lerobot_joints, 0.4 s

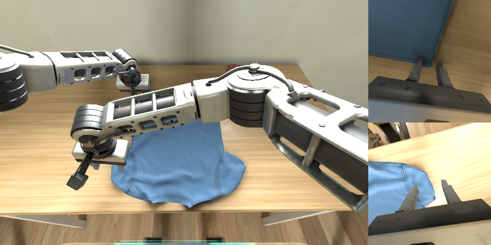R joints 71 -18 -102 77 -108 68 -81, 291 212 862, 0 21 -98, 0 98 21, 55. L joints 76 22 -107 56 -101 51 -138, 608 178 820, 29 0 -96, 0 100 0, 33. Torso joints 461. Base. Head 0 54. Camera 113 0 1324, 58 0 -81, 0 -100 0
{"right_j1.pos": 71.2, "right_j2.pos": -17.6, "right_j3.pos": -102.3, "right_j4.pos": 76.9, "right_j5.pos": -107.8, "right_j6.pos": 68.1, "right_j7.pos": -81.4, "right_grip.pos": 50, "left_j1.pos": 76.2, "left_j2.pos": 21.6, "left_j3.pos": -106.9, "left_j4.pos": 55.7, "left_j5.pos": -101.1, "left_j6.pos": 51.5, "left_j7.pos": -137.7, "left_grip.pos": 30, "t1.pos": 461.4, "forward.pos": 0.0, "left.pos": 0.0, "turn_left.pos": 0.0, "pan.pos": 0.0, "tilt.pos": 54.4}

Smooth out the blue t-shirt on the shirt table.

{"right_j1.pos": 71.2, "right_j2.pos": -17.6, "right_j3.pos": -102.3, "right_j4.pos": 76.8, "right_j5.pos": -107.8, "right_j6.pos": 68.1, "right_j7.pos": -81.5, "right_grip.pos": 50, "left_j1.pos": 75.7, "left_j2.pos": 21.2, "left_j3.pos": -107.0, "left_j4.pos": 54.8, "left_j5.pos": -101.1, "left_j6.pos": 51.0, "left_j7.pos": -138.1, "left_grip.pos": 30, "t1.pos": 461.4, "forward.pos": -0.1, "left.pos": 0.0, "turn_left.pos": 0.0, "pan.pos": -0.1, "tilt.pos": 54.4}
